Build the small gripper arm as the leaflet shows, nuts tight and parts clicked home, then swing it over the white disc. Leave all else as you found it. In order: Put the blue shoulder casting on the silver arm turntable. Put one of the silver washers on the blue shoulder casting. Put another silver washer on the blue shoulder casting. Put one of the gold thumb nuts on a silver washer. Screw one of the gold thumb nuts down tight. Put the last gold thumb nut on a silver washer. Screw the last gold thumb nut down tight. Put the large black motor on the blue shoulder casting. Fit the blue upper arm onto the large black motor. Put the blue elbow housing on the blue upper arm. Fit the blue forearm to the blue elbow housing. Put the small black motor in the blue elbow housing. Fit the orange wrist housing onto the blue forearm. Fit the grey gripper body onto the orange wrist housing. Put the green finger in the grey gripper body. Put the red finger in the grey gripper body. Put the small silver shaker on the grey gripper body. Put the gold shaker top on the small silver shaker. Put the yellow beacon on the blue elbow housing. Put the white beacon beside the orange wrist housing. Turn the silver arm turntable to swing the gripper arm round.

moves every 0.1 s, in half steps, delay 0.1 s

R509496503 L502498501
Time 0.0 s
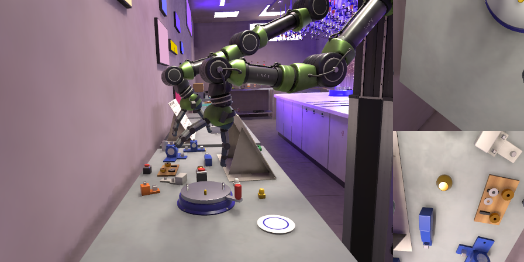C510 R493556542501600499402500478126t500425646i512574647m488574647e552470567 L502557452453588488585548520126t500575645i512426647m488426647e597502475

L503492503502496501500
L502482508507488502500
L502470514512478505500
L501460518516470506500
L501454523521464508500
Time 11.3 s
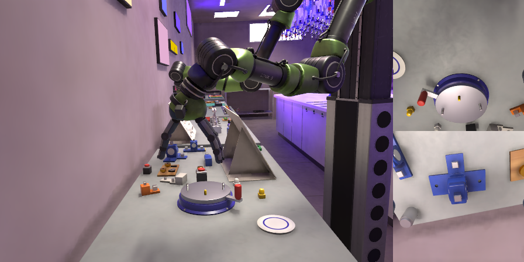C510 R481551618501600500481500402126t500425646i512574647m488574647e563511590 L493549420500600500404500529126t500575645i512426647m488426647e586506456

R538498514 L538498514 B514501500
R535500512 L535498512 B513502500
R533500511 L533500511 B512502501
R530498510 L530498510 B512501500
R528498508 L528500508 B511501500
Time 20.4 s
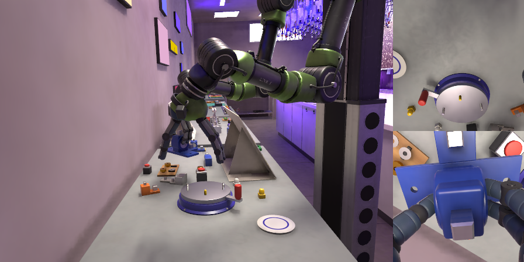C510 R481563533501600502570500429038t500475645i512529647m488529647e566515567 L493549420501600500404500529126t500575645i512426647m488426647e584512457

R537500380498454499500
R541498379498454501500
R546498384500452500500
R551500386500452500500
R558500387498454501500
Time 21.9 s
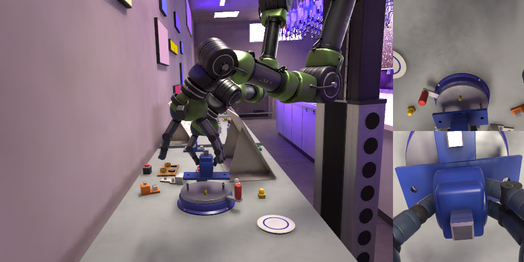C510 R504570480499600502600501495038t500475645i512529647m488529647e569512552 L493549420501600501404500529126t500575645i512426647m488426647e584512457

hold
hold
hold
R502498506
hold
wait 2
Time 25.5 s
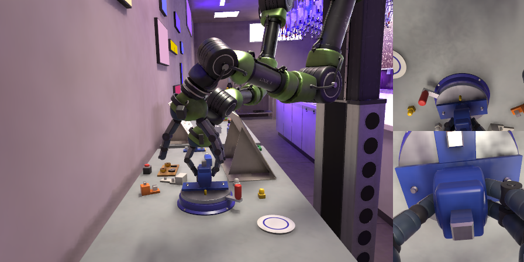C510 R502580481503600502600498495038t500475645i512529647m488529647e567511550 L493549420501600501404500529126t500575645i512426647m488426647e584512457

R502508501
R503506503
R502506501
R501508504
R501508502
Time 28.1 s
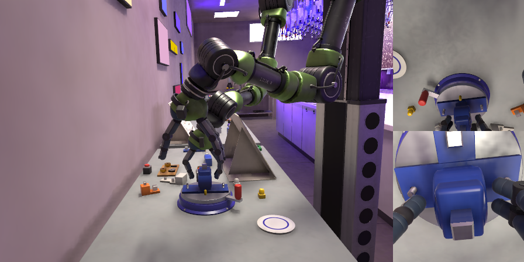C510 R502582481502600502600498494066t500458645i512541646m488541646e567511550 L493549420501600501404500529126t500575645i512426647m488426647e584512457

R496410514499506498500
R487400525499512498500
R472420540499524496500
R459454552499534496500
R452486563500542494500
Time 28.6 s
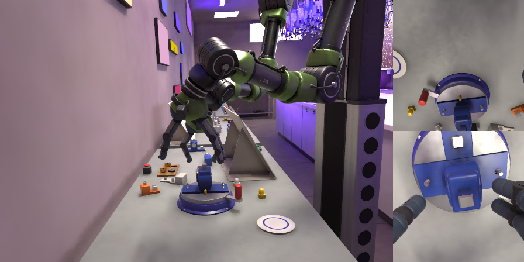C510 R500566485504600501599497486066t500458645i512541646m488541646e567511552 L494549420501600501404500529126t500575645i512426647m488426647e584512457

R451504567501546496500
R450510571501546496500
R451510573499546498500
R452510577499546498500
R457510580499546498500
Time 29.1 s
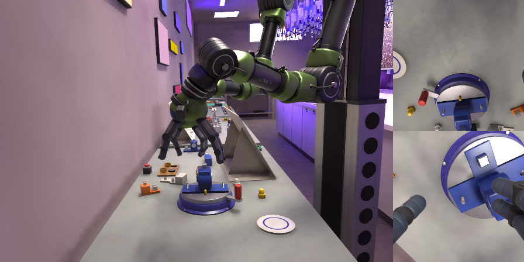C510 R490566497507600499591493459066t500458645i512541646m488541646e563511554 L493549420501600501404500529126t500575645i512426647m488426647e584512457

R460512581499546498500
R460512583500546500500
R462514581502546499500
R464514580502546499500
R466512581502546499500
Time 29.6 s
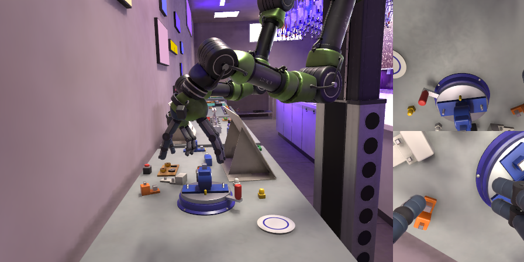C510 R481569515507600496570492429066t500458645i512541646m488541646e558510558 L493549420501600501404500529126t500575645i512426647m488426647e584512457

R467510583502546501500
R467510583502546501500
R469510585504546501500
R471508584504546501500
R473504585505546503500
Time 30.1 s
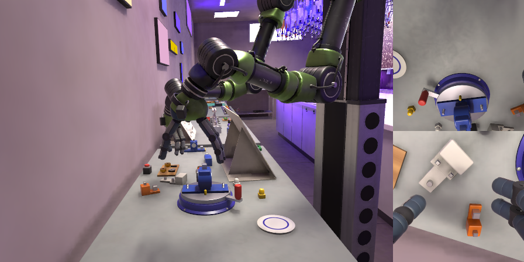C510 R474572531506600495543494410066t500458645i512541646m488541646e553509562 L493549420501600501404500529126t500575645i512426647m488426647e584512457

R477506589505546503500
R480508592505546503500
R484512593507544502500
R488518591507544502500
R493538580507538502500
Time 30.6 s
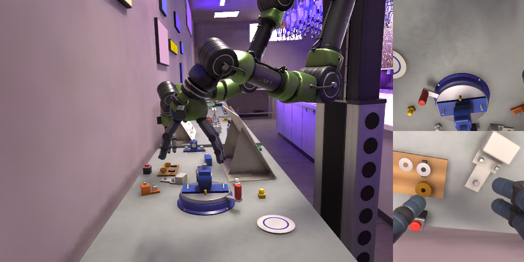C510 R469574549503600498512497401066t500458645i512541646m488541646e550509566 L493549420501600501404500529126t500575645i512426647m488426647e584512457

R498560563505532503500
R500570542504520501500
R503564522502512501500
R502542508
hold
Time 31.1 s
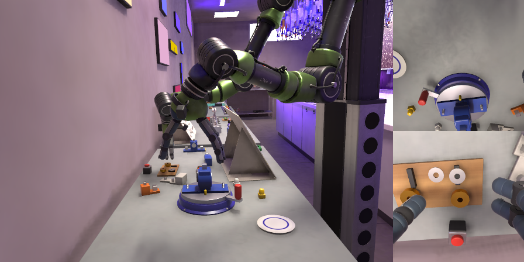C510 R468586559502600500494500400066t500458645i512541646m488541646e546507568 L493549420501600500404500529126t500575645i512426647m488426647e584512457

hold
R502500501
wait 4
R502500499
hold
hold
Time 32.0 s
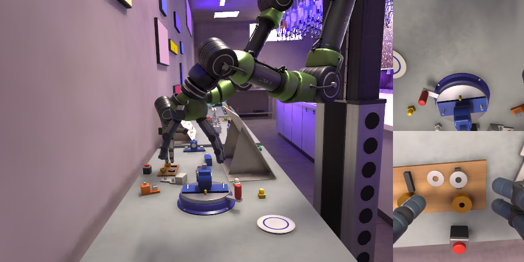C510 R468588559502600500494500400066t500458645i512541646m488541646e546507567 L493549420501600501404500529126t500575645i512426647m488426647e584512457

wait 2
Rt500495502i500505502m500505502
Rt500485503i500516503m500515503
Rt500477502i500524501m500524501
Rt500473499i500523499m500523499
Ri500518498m500518498
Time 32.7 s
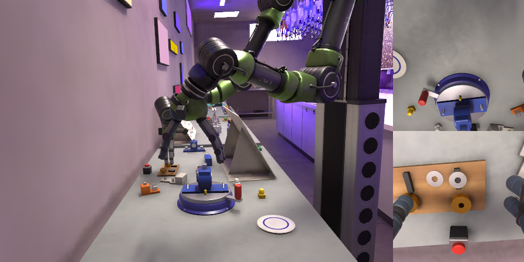C510 R468588559502600500494500400110t500436648i512563649m488563649e546507567 L493549420501600501404500529126t500575645i512426647m488426647e584512457

Rt500489498i500511498m500511498
Rm500506499
hold
Rt500504500i500496500m500496500
R502502501t500512500i500488500m500488500
R502506501
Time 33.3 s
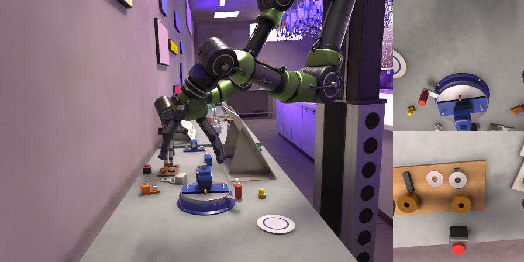C510 R468588559502600500494500400126t500427646i512571647m488571647e546507567 L493549420501600501404500529126t500575645i512426647m488426647e584512457

R502512501t500510499i500490499m500490499
R502518501t500510499i500490499m500490499
R503520503t500511500i500489500m500489500
R503520503t500512500i500488500m500488500
R504520505t500512499i500487497m500487498
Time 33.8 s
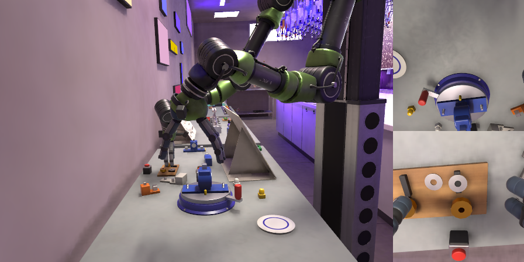C510 R468591559502600500494500400087t500447646i512551647m488551647e544506567 L493549420501600501404500529126t500575645i512426647m488426647e584512457

R502518506t500512495i500488493m500488494
R502514506t500512490i500487487m500487488
R501510504t500513485i500488487m500488486
R502506501t500512489i500489491m500489490
Rt500510493i500497496m500495495
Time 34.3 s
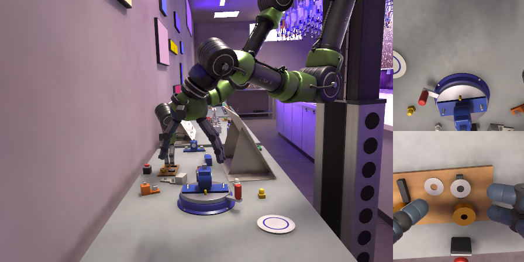C510 R468595560502600500494500400047t500467632i512530632m488531632e543505567 L493549420501600501404500529126t500575645i512426647m488426647e584512457

Rt500503498i500498499m500498499
Rt500503499i500497499m500497499
R502500501500498500500t500503499
Rt500502500m500498500
Rt500504498i500498499m500497499
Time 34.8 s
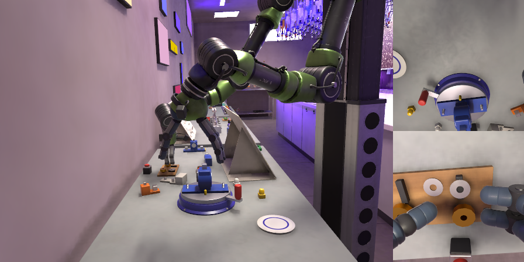C510 R468595560502600500495500400037t500473629i512526630m488527630e543505567 L493549420501600501404500529126t500575645i512426647m488426647e584512457

R502498501t500499500i500499500m500499500
Rt500501500
R502502501t500504499i500497500m500497500
R502506501t500501500i500499500m500499500
R502510499t500505498i500496499m500496499
R501512498499502502500t500499501i500500501m500500501
R499512496
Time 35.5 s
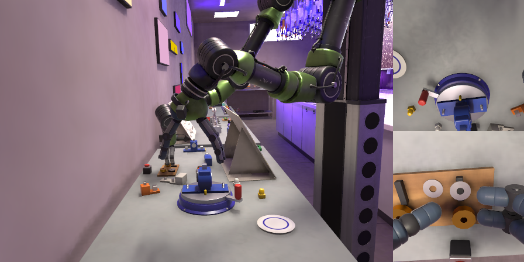C510 R468596560502600500495501400031t500476628i512524630m488524630e542505567 L493549420501600501404500529126t500575645i512426647m488426647e584512457

R501514498i500501501m500501501
R499512498
R500512500
R500512500
R502512499
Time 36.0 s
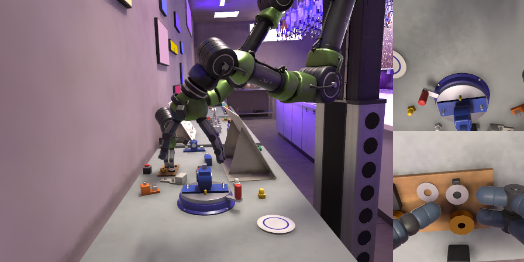C510 R468599559501600500494500400031t500475629i512524631m488524631e540503565 L493549420501600501404500529126t500575645i512426647m488426647e584512457

R502512499
R502512499
R504514501
R504514501
R502512499
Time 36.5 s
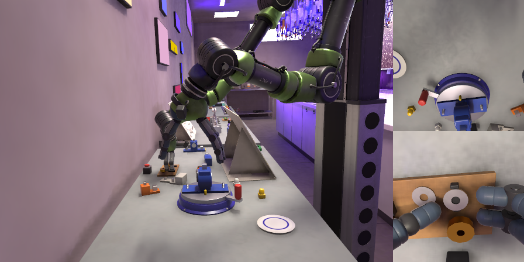C510 R468603559501600500494500400031t500475629i512524631m488524631e537501564 L493549420501600501404500529126t500575645i512426647m488426647e584512457

R500510500
R502508501
hold
hold
hold
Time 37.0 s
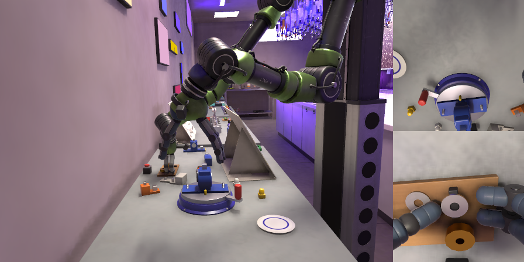C510 R467605559501600500494500400031t500476629i512524631m488524631e534499563 L493549420501600501404500529126t500575645i512426647m488426647e584512457

Rt500499501
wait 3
R503496503t500499500
R503492503
R504490507t500499500
R505490509499498498500
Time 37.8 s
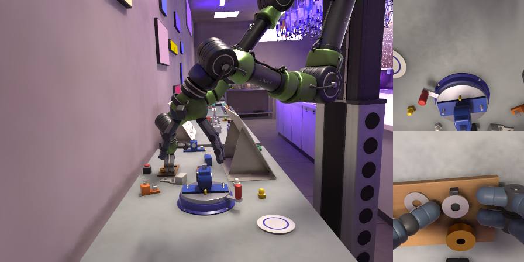C510 R467604559501600500494500400032t500475630i512524631m488524631e534499564 L493549420501600501404500529126t500575645i512426647m488426647e584512457

R505492509
hold
hold
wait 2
R500496500
hold
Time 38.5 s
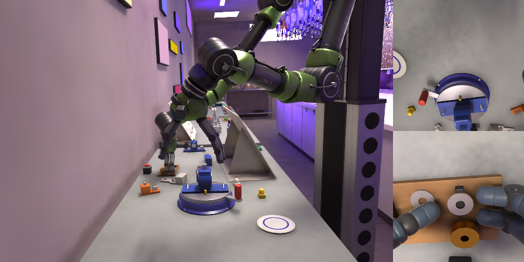C510 R468603560502600500495500400032t500474630i512524631m488524631e536501565 L493549420501600501404500529126t500575645i512426647m488426647e584512457

hold
hold
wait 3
R505496503
hold
hold
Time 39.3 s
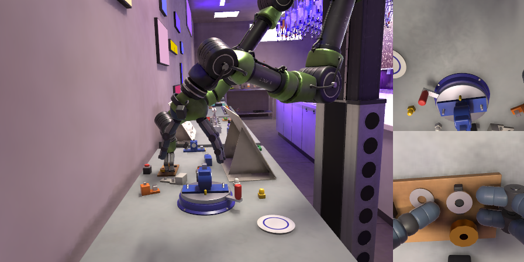C510 R468603560502600500495500400032t500474630i512524631m488524631e536501565 L493549420501600501404500529126t500575645i512426647m488426647e584512457

hold
hold
Rt500505500i500495500m500495500
hold
Rt500505500i500495500m500495500
Rt500505500i500495500m500495500
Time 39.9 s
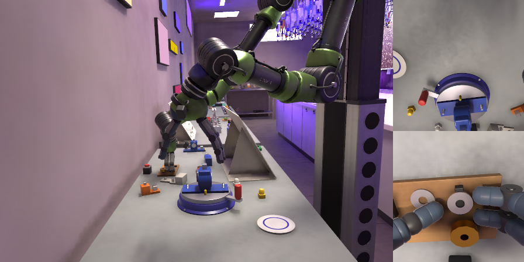C510 R468603560502600500495500400024t500479630i512519631m488519631e536501565 L493549420501600501404500529126t500575645i512426647m488426647e584512457

Rt500505500i500495500m500495500
Rt500505500i500495500m500495500
Rt500505500i500495500m500495500
Rt500505500i500495500m500495500
Rt500505500i500498500m500495500
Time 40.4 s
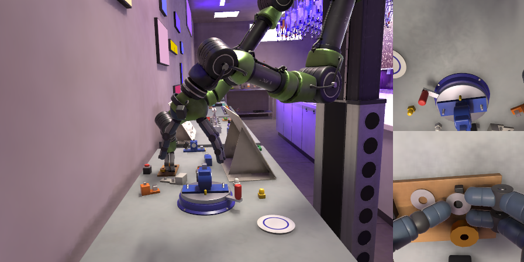C510 R468603560502600500495500400010t500486630i512513631m488513631e536501565 L493549420501600501404500529126t500575645i512426647m488426647e584512457

Rt500501499m500499499
Rt500503497i500498498m500498498
Rt500504496i500497498
Rt500505497
hold
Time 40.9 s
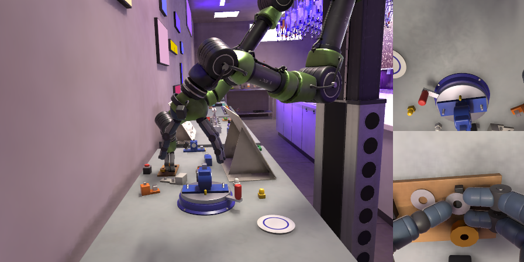C510 R468603560502600500495500400010t500486629i512513630m488512630e536501565 L493549420501600501404500529126t500575645i512426647m488426647e584512457

hold
R502490501
R502482501
R502476501
R504474501
R504474501
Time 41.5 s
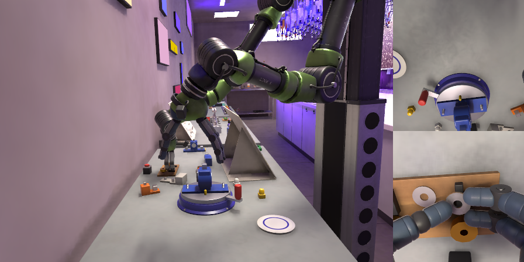C510 R468601560502600500495500400010t500486629i512513630m488512630e539503566 L493549420501600501404500529126t500575645i512426647m488426647e584512457

R502474499
R502474501
R502474501
hold
hold
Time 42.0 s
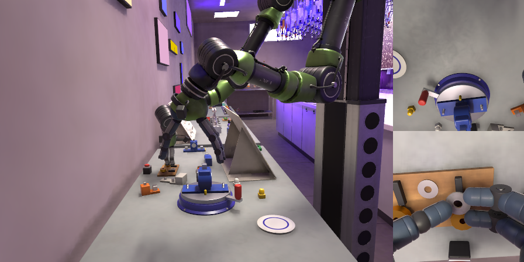C510 R468596560502600500495500400010t500486629i512513630m488512630e542505567 L493549420501600501404500529126t500575645i512426647m488426647e584512457

hold
hold
R503474495
R502446485499498498500
R505420461498494494500
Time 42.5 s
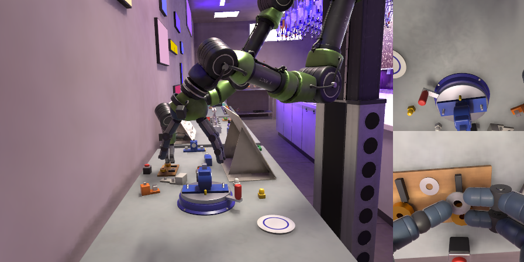C510 R468593559502600500495500400010t500486629i512513630m488512630e543506567 L493549420501600501404500529126t500575645i512426647m488426647e584512457

R511406440498488492500
R526406419496482493500
R540414411496476495500
R555426406496472499500
R568436406497466503500
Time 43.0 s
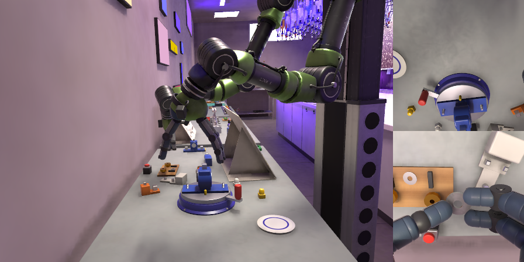C510 R472575545506600498506498400010t500486629i512513630m488512630e548508564 L493549420501600501404500529126t500575645i512426647m488426647e584512457

R581450409496462507500
R592464410495460512500
R603482412496460514500
R611496417494460516500
R612506420492464515500
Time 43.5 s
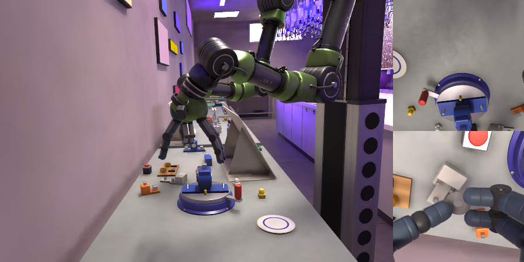C510 R491567524498600497535498406010t500486629i512513630m488512630e567514564 L494549420501600501404500529126t500575645i512426647m488426647e584512457

R610512421492468515500
R605526418491476511500
R597542414490486507500
R587556409490502501500
R577564408494516495500
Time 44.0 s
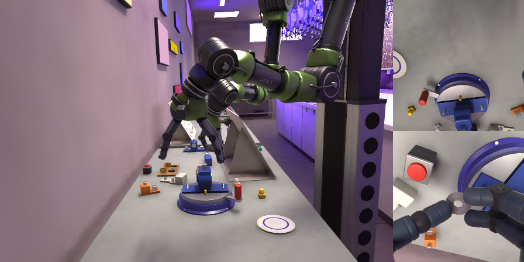C510 R512573507491599490549496413010t500486629i512513630m488512630e578517567 L494549420501600501404500529126t500575645i512426647m488426647e584512457

R562558414499530490500
R546548425504538486500
R530532441508542485500
R516520449511542486500
R501514449513538488500
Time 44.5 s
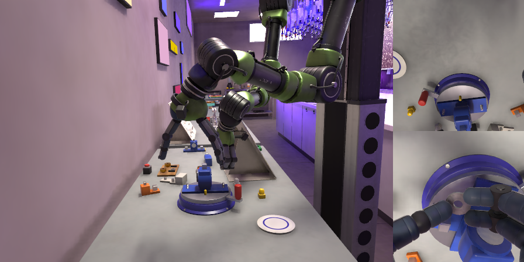C510 R521583491497600495525496403010t500486629i512513630m488512630e571512551 L493549420501600501404500529126t500575645i512426647m488426647e584512457

R491510444511534488500
R485510442508524491500
R481508445503516495500
R487504462
R492500481500504500500
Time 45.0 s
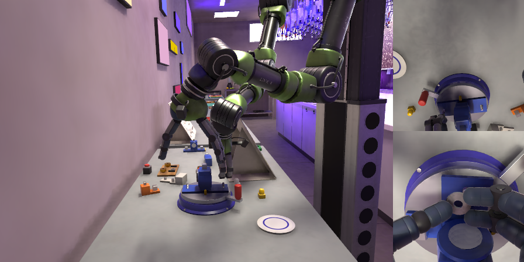C510 R518586480502600501508501400010t500486629i512513630m488512630e560500532 L493549420501600501404500529126t500575645i512426647m488426647e584512457

hold
hold
hold
hold
hold
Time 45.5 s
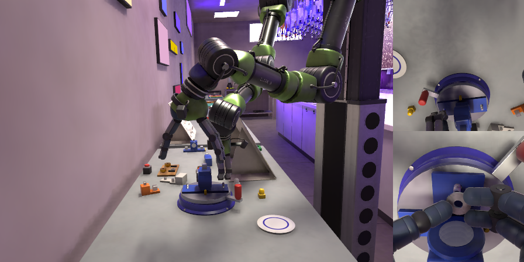C510 R518586479501600501508501400010t500486629i512513630m488512630e559498531 L494549420501600501404500529126t500575645i512426647m488426647e584512457

hold
hold
R501498504
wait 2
R504504505
R504508507
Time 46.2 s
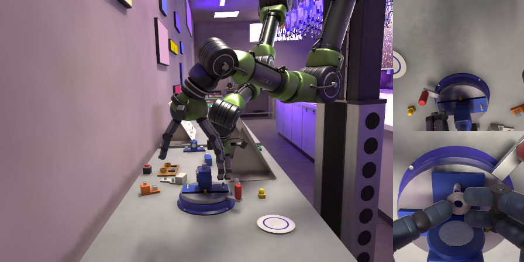C510 R517586479501600501508501400010t500486629i512513630m488512630e559498531 L494549420501600501404500529126t500575645i512426647m488426647e584512457

R504510507
R504512505
R504512505
R503512503
hold
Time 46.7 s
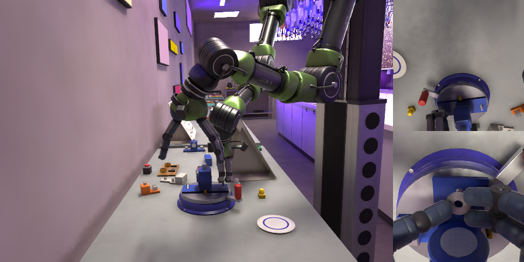C510 R518589480502600501508501400010t500486629i512513630m488512630e559498531 L493549420501600501404500529126t500575645i512426647m488426647e584512457

hold
hold
hold
R501500502502500501500
R500500500509500502500
R501500496515500502500
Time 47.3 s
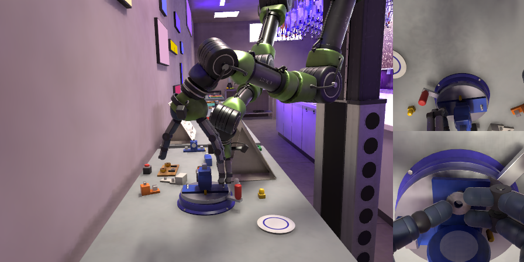C510 R518590480501600502508502400010t500486629i512513630m488512630e558496528 L494549420501600501404500529126t500575645i512426647m488426647e584512457

R502496499515500502500
hold
R502500506496500499500t500505497m500498500
hold
hold
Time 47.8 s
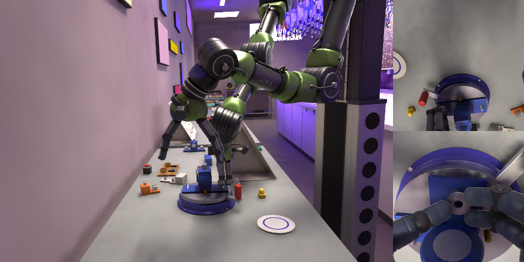C510 R517590479501600506508506400010t500486629i512513631m488512631e556490523 L493550420501600501404500529126t500575645i512426647m488426647e584512457

hold
R504498505
hold
R502498501498498501500
R503498503492494500500
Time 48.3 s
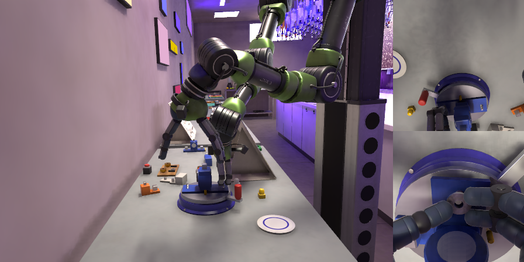C510 R518590479501600505508505400010t500486629i512513631m488513631e557492525 L493549420501600501404500529126t500575645i512426647m488426647e584512457

R504496507489492499500
hold
hold
hold
hold
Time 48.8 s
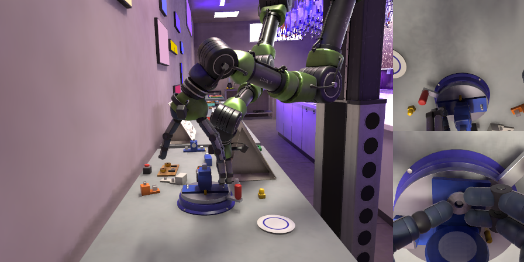C510 R518590480501600501511500401010t500486629i512513631m488513631e559498530 L494549421501600500404500529126t500575645i512426647m488426647e584512457

hold
hold
hold
hold
hold
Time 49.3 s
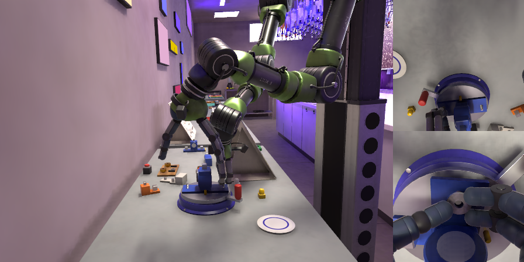C510 R518590480501600501511500401010t500486629i512513631m488513631e559498530 L493549420501600501404500529126t500575645i512426647m488426647e584512457

R504498505
hold
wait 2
R501498504
Rt500504498m500497498
hold
